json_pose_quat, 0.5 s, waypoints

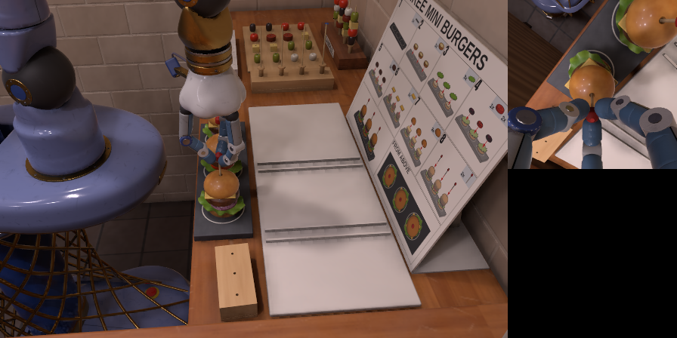R 382 -110 1030, 1 0 -100, 94 33 1, 7, tips 0 -12 146, 10 5 146, -10 5 146. Base. Camera 494 -612 1435, -9 76 -65, 99 10 -2
{"arm": {"position": [0.382, -0.110, 1.030], "rotation": [0.002, 0.579, 0.815, 0.002], "gripper": 0.007, "thumb": [0.000, -0.012, 0.146], "index": [0.010, 0.005, 0.146], "middle": [-0.010, 0.005, 0.146]}, "base": [0.000, 0.000, 0.000]}

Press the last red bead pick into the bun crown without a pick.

{"arm": {"position": [0.381, -0.109, 1.035], "rotation": [0.002, 0.579, 0.816, 0.001], "gripper": 0.016, "thumb": [0.000, -0.017, 0.146], "index": [0.015, 0.008, 0.146], "middle": [-0.015, 0.008, 0.146]}}
